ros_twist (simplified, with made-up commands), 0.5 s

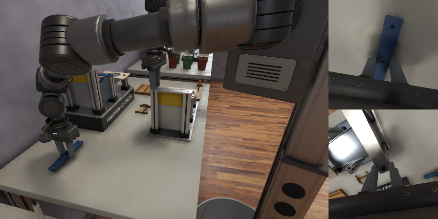R 417 80 1032, 0 0 -100, -10 100 0, 25. L 614 382 816, 0 0 -100, 95 32 0, 29. Base. Camera 14 666 1301, 46 -75 -47, -85 -53 1

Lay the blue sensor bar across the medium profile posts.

right_twist: {linear: {x: 0.000, y: -0.004, z: 0.035}, angular: {x: 0.00, y: 0.00, z: 0.00}}
right_gripper: {position: 0.025}
left_twist: {linear: {x: -0.003, y: -0.006, z: 0.042}, angular: {x: 0.00, y: 0.00, z: -0.02}}
left_gripper: {position: 0.000}
cmd_vel: {linear: {x: 0.000, y: 0.000}, angular: {z: 0.000}}
